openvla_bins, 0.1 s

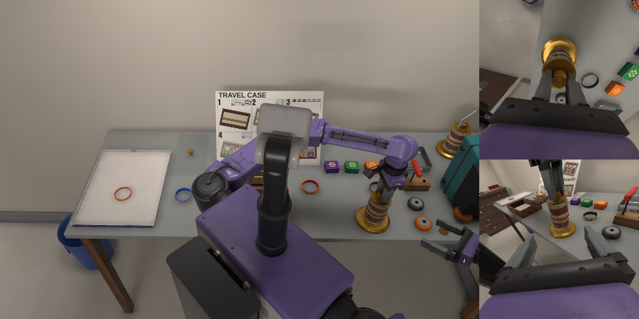R 598 227 1136, -68 -34 65, 71 -51 48, 94. L 472 115 1209, 2 70 71, -10 -71 70, 29. Base. Camera 1858, -2 -70 -71

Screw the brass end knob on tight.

128 128 128 128 128 128 255 128 128 128 128 130 130 70 128 128 128
